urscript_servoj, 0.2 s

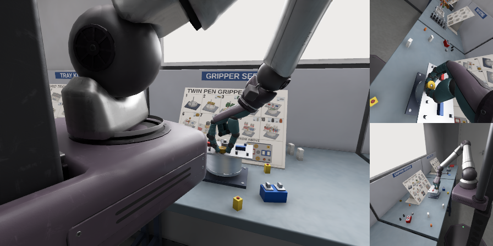R joints 62 53 56 115 -11 45 -102, 389 -7 110, -1 0 -100, -10 99 0, 16, tips 13 32 124, 24 59 125, 6 66 125, -10 42 56, -22 42 51. Torso joints 786. Base. Camera -107 -240 311, 78 58 -23, 60 -80 1
servoj([1.0881, 0.9332, 0.9717, 2.0074, -0.1902, 0.7783, -1.7813])
rq_move(213)
set_thumb([0.013, 0.032, 0.124])
set_index([0.024, 0.059, 0.125])
set_middle([0.006, 0.066, 0.125])
set_ring([-0.010, 0.042, 0.056])
set_little([-0.022, 0.042, 0.051])
set_torso([0.786])
set_base([0.000, 0.000, 0.0000])

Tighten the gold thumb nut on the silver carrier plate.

servoj([1.1494, 0.8838, 0.9671, 2.1031, -0.0987, 0.5620, -1.6511])
rq_move(253)
set_thumb([0.019, 0.061, 0.112])
set_index([0.021, 0.045, 0.119])
set_middle([0.006, 0.052, 0.120])
set_ring([-0.010, 0.043, 0.056])
set_little([-0.021, 0.042, 0.052])
set_base([0.000, 0.000, 0.0005])
